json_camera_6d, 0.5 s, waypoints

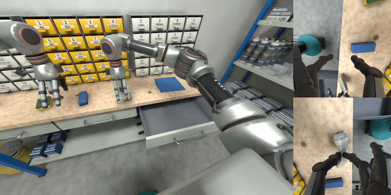R -150 -54 580, -1 72 70, 24 68 -69, 0, tips 0 -10 146, 23 78 145, 0 8 146, -23 85 142. L -407 -27 475, 0 75 66, -24 -65 72, 46, tips 0 33 145, 23 -102 129, 0 -31 147, -23 -103 129. Base. Camera 1309, 0 -75 -66
{"right": {"position": [-0.150, -0.054, 0.580], "rotation": [0.970, -0.164, 0.179, 0.243, 0.677, -0.694], "gripper": 0.000, "thumb": [0.000, -0.010, 0.146], "index": [0.023, 0.078, 0.145], "middle": [0.000, 0.008, 0.146], "ring": [-0.023, 0.085, 0.142]}, "left": {"position": [-0.407, -0.027, 0.475], "rotation": [-0.970, 0.158, -0.183, -0.242, -0.645, 0.724], "gripper": 0.046, "thumb": [0.000, 0.033, 0.145], "index": [0.023, -0.102, 0.129], "middle": [0.000, -0.031, 0.147], "ring": [-0.023, -0.103, 0.129]}, "base": [0.000, 0.000, 0.000]}

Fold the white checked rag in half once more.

{"right": {"position": [-0.154, -0.067, 0.588], "rotation": [0.970, -0.161, 0.182, 0.224, 0.886, -0.407], "gripper": 0.000, "thumb": [0.000, 0.003, 0.140], "index": [0.023, 0.078, 0.145], "middle": [0.000, -0.008, 0.139], "ring": [-0.023, 0.089, 0.140]}, "left": {"position": [-0.407, -0.027, 0.474], "rotation": [-0.970, 0.158, -0.184, -0.242, -0.646, 0.724], "gripper": 0.046, "thumb": [0.000, 0.033, 0.145], "index": [0.023, -0.103, 0.129], "middle": [0.000, -0.031, 0.146], "ring": [-0.023, -0.102, 0.129]}, "base": [0.000, 0.000, 0.000]}
